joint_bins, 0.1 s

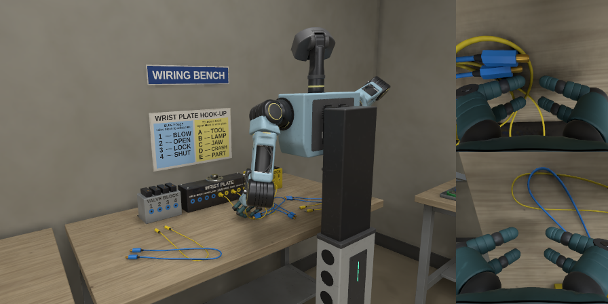R joints -5 112 -43 132 78 -44 -52, 241 -390 113, -8 1 -100, 0 100 1, 34, tips 19 -25 110, 19 25 109, -19 26 110, -19 -25 109. L joints -19 20 -30 117 -1 -74 -61, 332 138 -1, 32 -4 -95, 12 99 0, 17, tips 19 17 108, 19 -16 108, -19 -16 109, -19 17 109. Torso joints 860. Base. Camera -766 962 574, 82 -55 -19, -56 -83 -3

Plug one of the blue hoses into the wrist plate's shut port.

128 128 128 128 128 128 128 78 128 128 128 128 128 128 128 128 128 128 128 128 128 128 128 128 128 128 128 20 128 128 128 128 128 128 128 128 128 128 128 128 128 128 128 128
